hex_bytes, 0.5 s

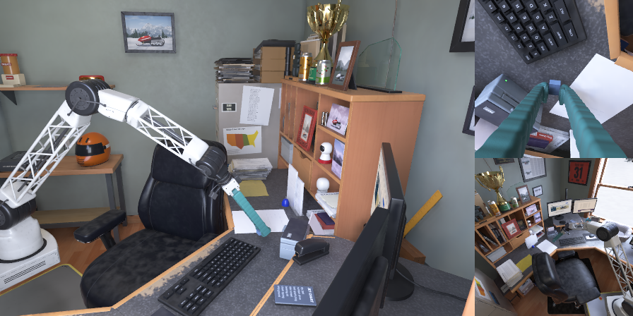R 113 711 1161, 51 83 23, -41 0 91, 26. Camera 771, 0 32 95, 100 -1 0

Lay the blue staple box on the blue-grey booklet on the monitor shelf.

6B252F34092B7ED9A9E72
